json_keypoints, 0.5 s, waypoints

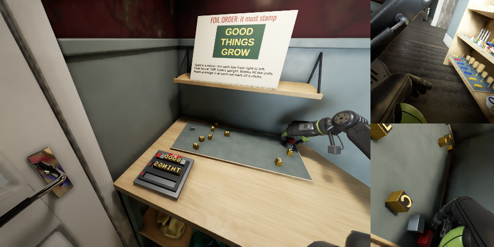R 365 -725 884, 27 -43 -86, 85 53 1, 21, tips 15 22 124, 16 72 125, 6 43 74, -10 40 66, -22 39 60. L -62 380 401, -65 52 -56, 66 75 -6, 96, tips 15 12 123, 21 -106 124, 4 -106 125, -13 -107 122, -28 -104 102. Base. Head -26 31. Camera 100 -42 1298, 77 -37 -51, -44 -90 0
{"right": {"points": [332.1, -673.5, 987.3, 347.5, -736.0, 884.0, 382.3, -714.3, 884.2], "thumb": [15.2, 21.8, 124.3], "index": [15.5, 72.0, 125.0], "middle": [6.0, 43.5, 73.7], "ring": [-9.7, 40.1, 66.0], "little": [-21.5, 39.2, 59.5]}, "left": {"points": [14.9, 318.0, 468.9, -24.4, 423.4, 397.5, -100.6, 336.2, 405.0], "thumb": [15.0, 12.0, 123.1], "index": [21.1, -105.7, 124.2], "middle": [4.0, -106.2, 125.3], "ring": [-12.6, -106.9, 121.5], "little": [-28.2, -104.4, 102.2]}, "base": [0.0, 0.0, 0.000], "head": [-0.452, 0.535]}

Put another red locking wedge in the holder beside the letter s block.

{"right": {"points": [332.1, -673.3, 987.8, 352.7, -732.8, 884.6, 377.4, -717.4, 884.8], "thumb": [15.2, 27.8, 124.3], "index": [15.6, 65.4, 125.1], "middle": [5.7, 43.8, 73.4], "ring": [-9.8, 40.3, 65.5], "little": [-20.8, 39.2, 60.1]}, "left": {"points": [15.1, 318.5, 468.6, -23.9, 424.1, 397.3, -100.2, 337.0, 404.3]}, "base": [0.1, 0.1, 0.000]}
